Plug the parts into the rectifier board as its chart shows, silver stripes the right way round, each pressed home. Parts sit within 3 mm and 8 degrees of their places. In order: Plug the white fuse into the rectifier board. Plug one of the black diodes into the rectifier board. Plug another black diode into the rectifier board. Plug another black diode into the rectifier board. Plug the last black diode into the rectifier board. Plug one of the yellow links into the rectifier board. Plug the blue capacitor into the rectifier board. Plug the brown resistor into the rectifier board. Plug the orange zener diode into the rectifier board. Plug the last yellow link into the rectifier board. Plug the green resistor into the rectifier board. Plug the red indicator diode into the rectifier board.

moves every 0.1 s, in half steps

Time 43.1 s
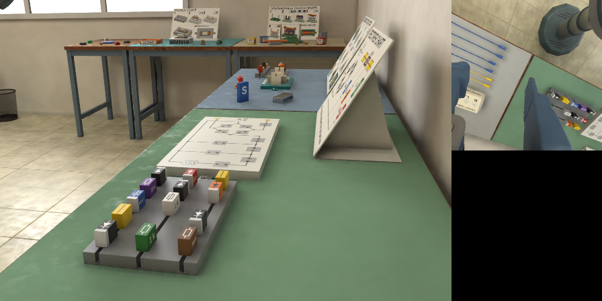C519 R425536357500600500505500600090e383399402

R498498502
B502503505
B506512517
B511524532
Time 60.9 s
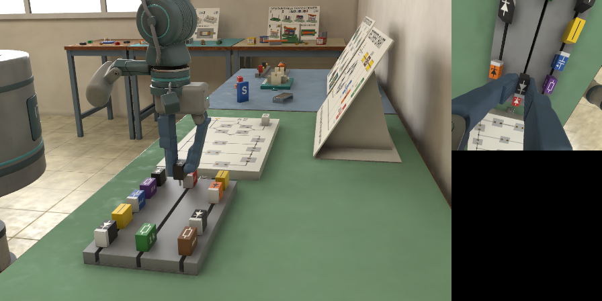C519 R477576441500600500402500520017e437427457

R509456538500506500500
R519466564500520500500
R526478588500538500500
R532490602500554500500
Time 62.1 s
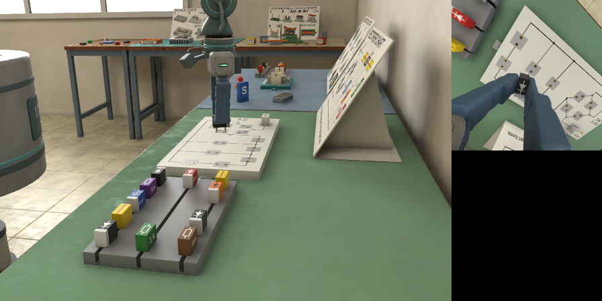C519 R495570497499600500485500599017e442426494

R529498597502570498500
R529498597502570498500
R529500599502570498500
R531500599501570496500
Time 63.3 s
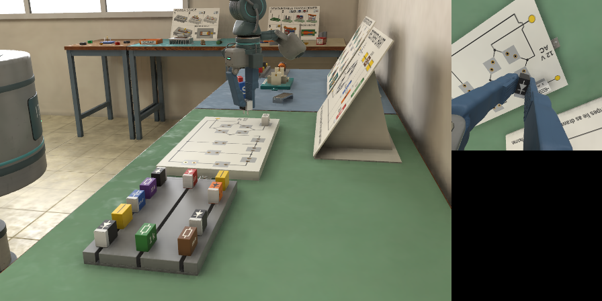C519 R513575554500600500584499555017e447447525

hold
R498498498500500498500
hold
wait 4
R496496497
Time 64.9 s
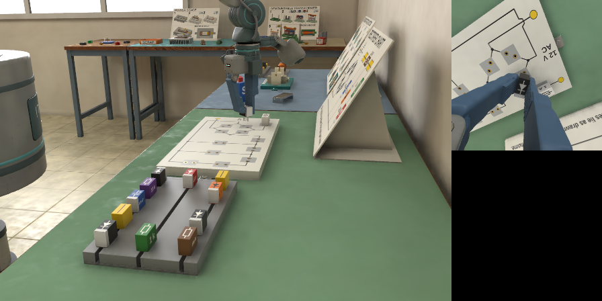C519 R513580554501600501584499555017e448450526

R498516500
R498512500
R498512500
R498512500
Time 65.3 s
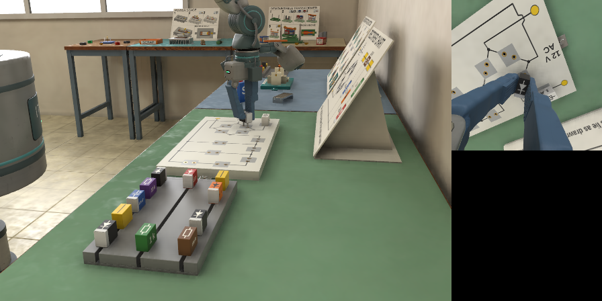C519 R513583554501600501584499555017e449453526

R498514500
R496518497
R496520497
R496520497
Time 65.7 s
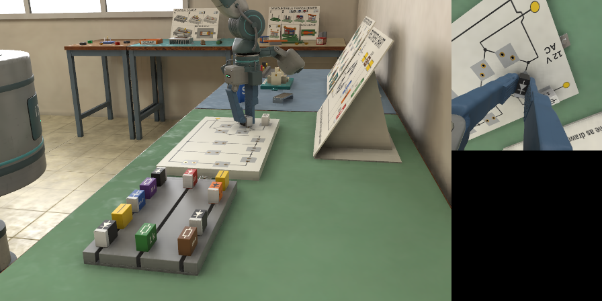C519 R513586554501600501584498555017e449455526

R496518497
R496512497
R496508497
R496502497
R496498497
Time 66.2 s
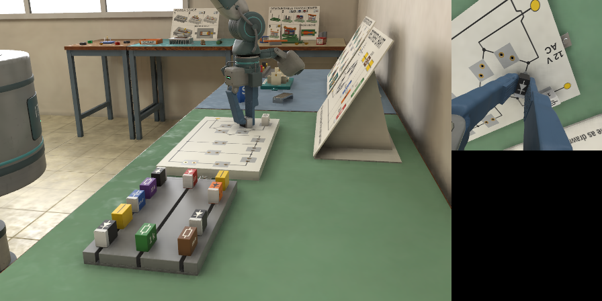C519 R513587554501600501584499555017e450455526

R496496497
hold
hold
R496494497500500500514
R496494497500500500509
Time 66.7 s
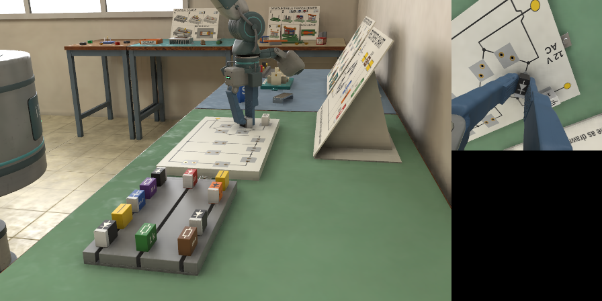C519 R513587554501600501584498555017e449455526

hold
R496496497
hold
R500494500
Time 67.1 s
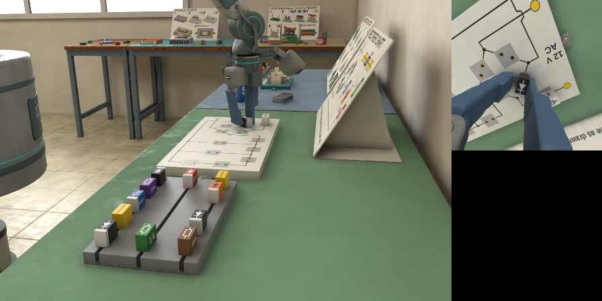C519 R513586554501600501584498555026e449455526

R500486500
R500474500
R500464500
R498458500
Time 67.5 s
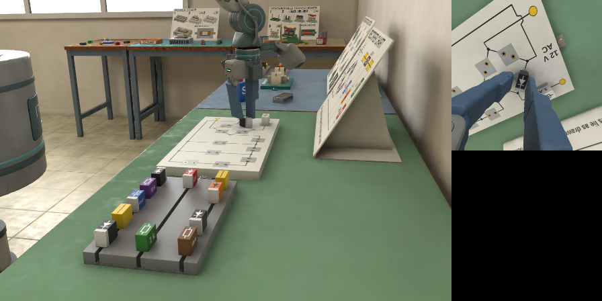C519 R514581554501600501584498555026e448452526

R494456491500500500506
R486458475
R477466449500506500500
R467474423500512500500
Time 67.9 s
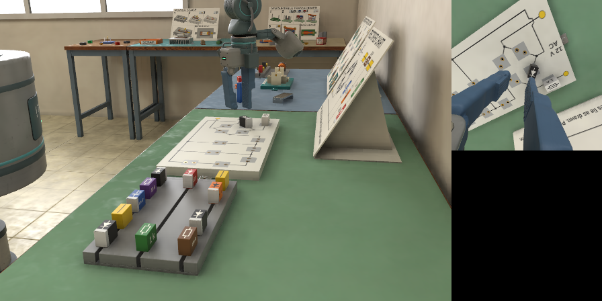C519 R510573546502600501585498552032e446443522

R459484403500520502500
R453494390500526502500
R450498385498530502500
R448496387498530502500
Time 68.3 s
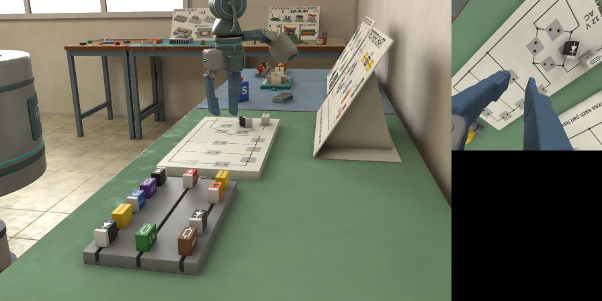C519 R500572522501600501594498534032e444432510

R447496389498530502500
R448496387498530502500
R450496385500530502500
R452498385500532502500
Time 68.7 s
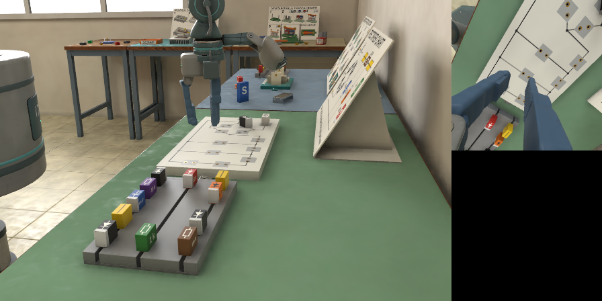C519 R489572497501600501599499511032e441425496

R452498387498532502500
R449498391498530502500
R447498393498528502500
R449498393498528502500
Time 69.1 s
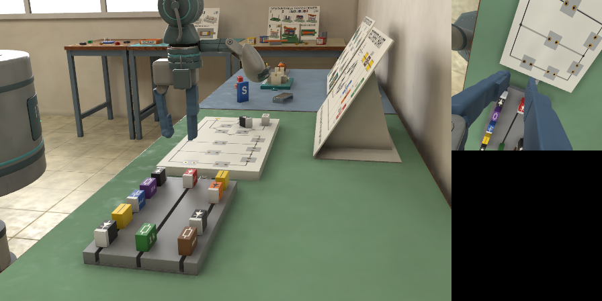C519 R478572473500600501599500488032e438421480

R453500400498522502500
R459508413498512502500
R469518435
R481524462498502500500
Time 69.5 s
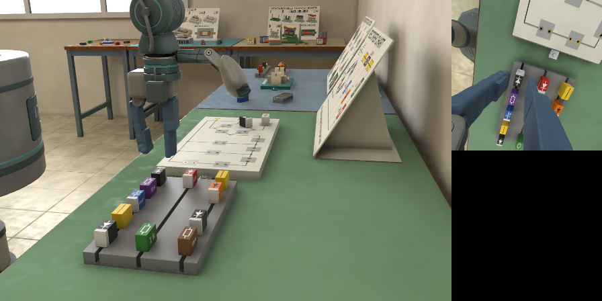C519 R470575456500600501598500480032e436421467

R489520484
R495508495
hold
hold
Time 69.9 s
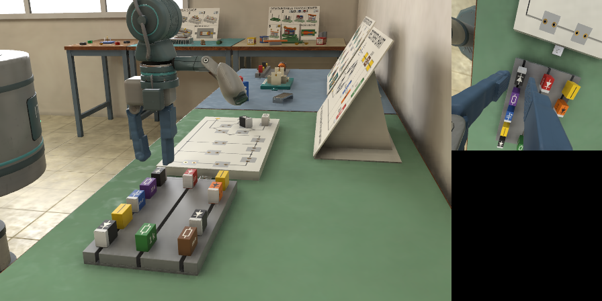C519 R470577455500600500598500479032e437423465

hold
hold
R498498502
R497498504
hold
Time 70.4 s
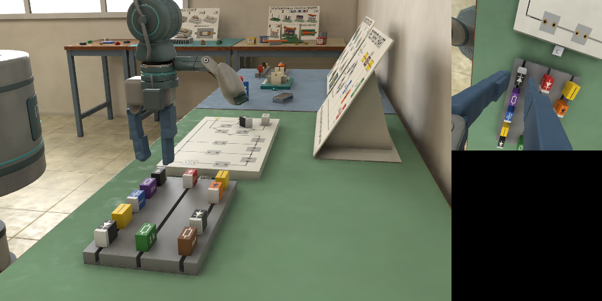C519 R470577455500600500598500479032e437423465

hold
hold
R495508503500498500500
R495520505
R495526503
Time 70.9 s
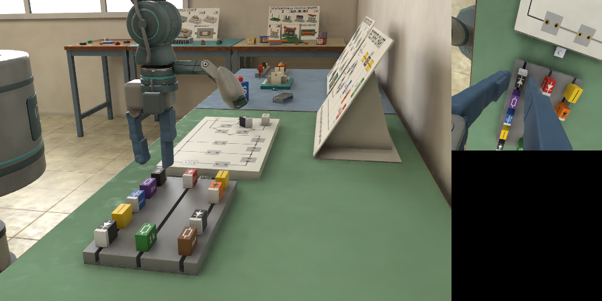C519 R469579456500600500598500480032e438425465

R496526501
R494524501
R494520501
R494512501
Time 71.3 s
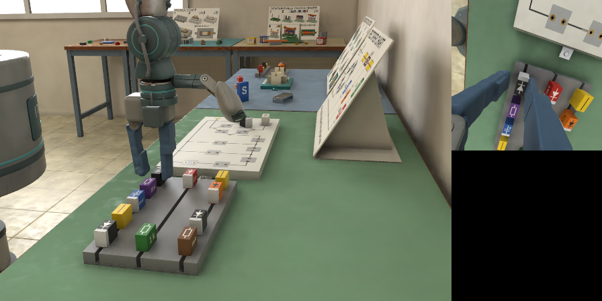C519 R469585456500600500598500480032e441430464

R496506501
hold
hold
R498498502500500500468
hold
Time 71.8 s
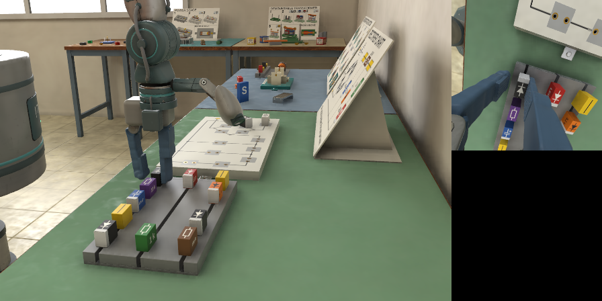C519 R468586456500600500598500480032e442431464

hold
hold
hold
hold
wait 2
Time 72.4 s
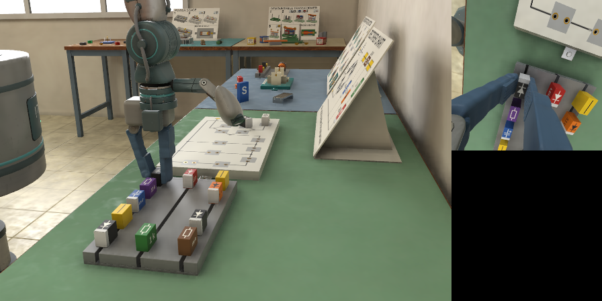C519 R468587456500600500598500480017e442431464

R498490502
R498482502
R498472500
R498466500
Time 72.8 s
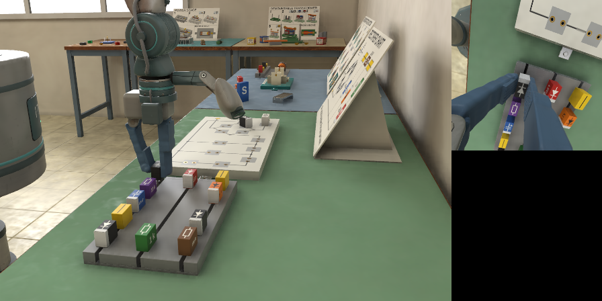C519 R468582456500600500598500480017e440428464

R498460500
R500456502
R503456515500498500500
R512458533500492500500
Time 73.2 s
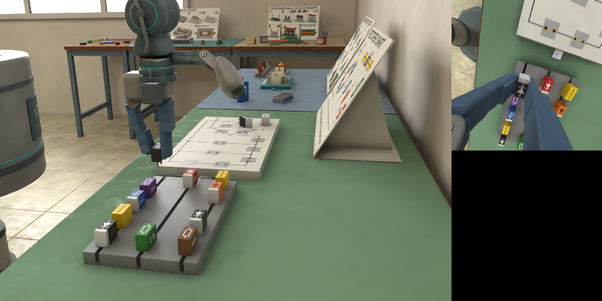C519 R469574458500600500598500482017e436421467

R522468555500474500500
R530480571500456500500
R533490575500442500500
R531496573502436500500
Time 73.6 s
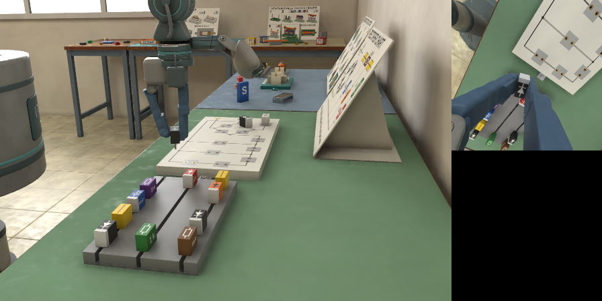C519 R476570473499600499598501518017e436419477

R530500571502434498500
R532500571502432498500
R531498573502432498500
R530496571502434500500
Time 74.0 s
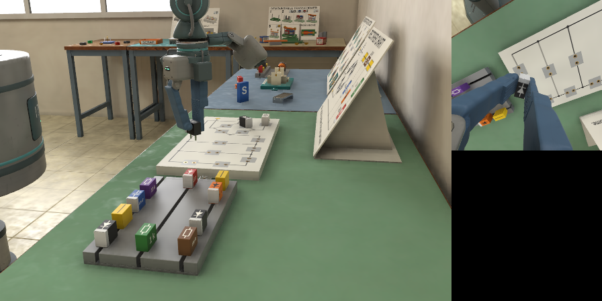C519 R484571488500600500576500564017e439421487

R530496571502434500500
R530496571502434498500
R529496573502432498500
R529496573502432500500
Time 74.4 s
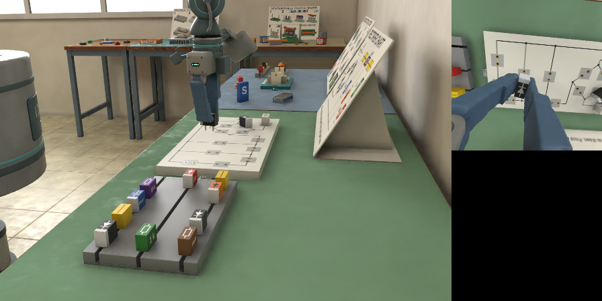C519 R491570504500600500534500594017e440424497

R529496573502434500500
R530496571502434498500
R528498570502432498500
R530498571502434500500
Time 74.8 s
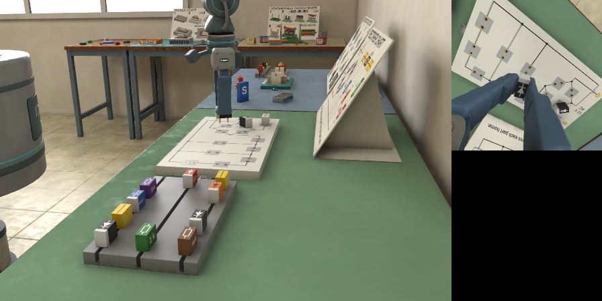C519 R497570519500600501483499599017e442428505

R531500573500436500500
R531504575500438500500
R531508575502456500500
R528512568502478500500
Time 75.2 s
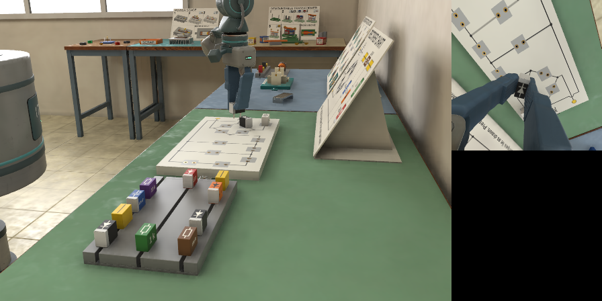C519 R505572536499600501447499585017e444435514

R520516546500490498500
R510518524
R502510509
hold
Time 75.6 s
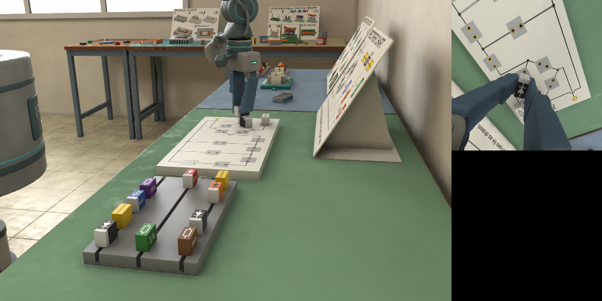C519 R507575541499600500445499583017e446440519

R498496500
hold
R498498500
R498508500
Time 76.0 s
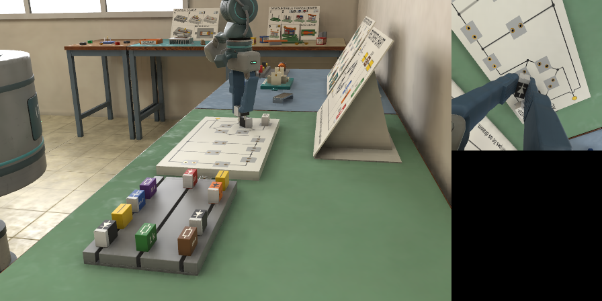C519 R507575541500600501445499583017e446440519

R500520500
R500524500
R498522500
R496516499
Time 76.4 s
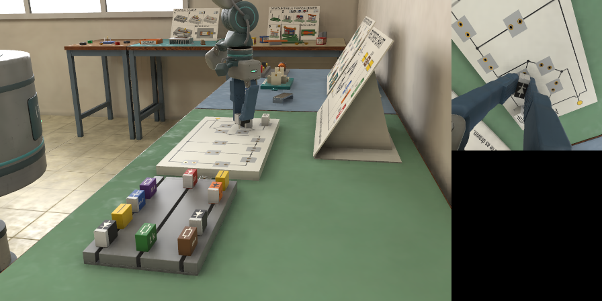C519 R507580541499600501445499583017e448444519

R496514499
R498514500
R500514500
R500514500
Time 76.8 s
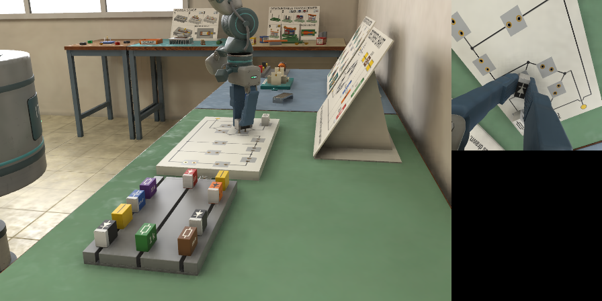C519 R507584541499600501445499583017e449447520

R498514500
R498518500
R498520500
R498518502
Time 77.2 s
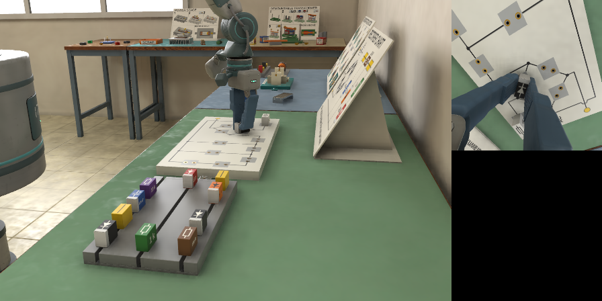C519 R507587541500600500445500584017e450449520

hold
R498504500
R498498500
R498496500
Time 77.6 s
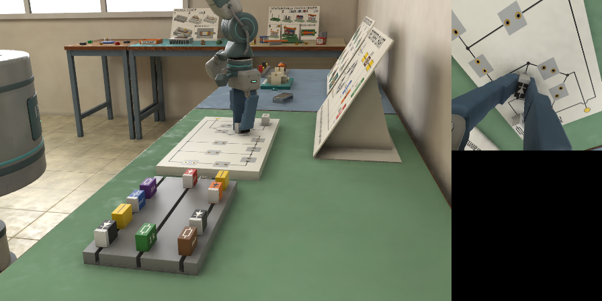C519 R507587541500600501445499584017e450449520

R498494500
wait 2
R498494500500500500515
R498494500500500500509
hold
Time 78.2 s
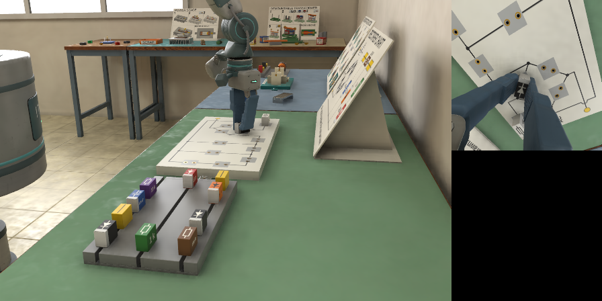C519 R507586541500600501445499584023e449448520

hold
R496496499
R495496503
R495488503
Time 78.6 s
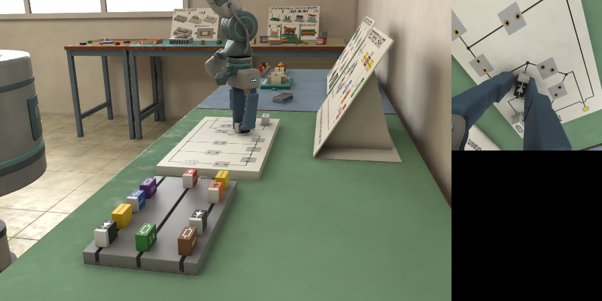C519 R507586541500600501445499584026e449448520

R496476501
R498464500
R498458500
R496456489500500500506
